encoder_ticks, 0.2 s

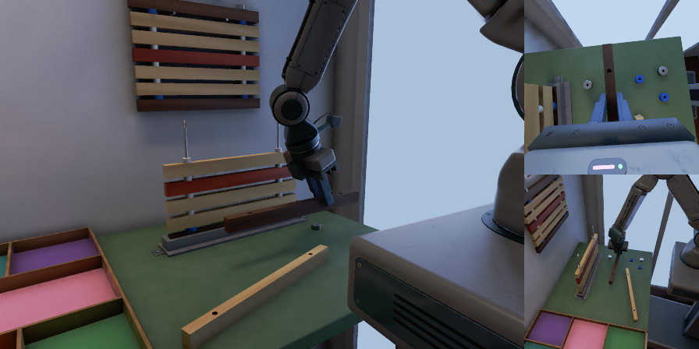R joints 0 38 17 121 -57 43 -32, 484 11 102, 4 -42 -91, -100 -10 0, 17. Torso joints 580. Base. Camera -103 461 315, 87 -45 -21, -46 -89 -1
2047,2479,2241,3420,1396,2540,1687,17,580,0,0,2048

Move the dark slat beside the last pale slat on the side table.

2021,2538,2208,3411,1344,2499,1747,0,580,0,0,2048
